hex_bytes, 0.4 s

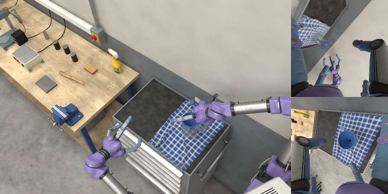R 186 1346 838, -31 84 45, 20 52 -83, 117, tips 0 -69 179, 146 0 158, 0 68 179, -146 0 157. L -188 1335 731, 61 25 75, -76 -7 64, 120, tips 0 70 179, 146 0 157, 0 -70 179, -146 0 157. Camera 1640, -6 81 59, 100 7 0

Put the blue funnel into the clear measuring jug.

72164C6899B672A7516268008008008008008008008008008008008008008007FF800800800628800800800800800800800800800800800800
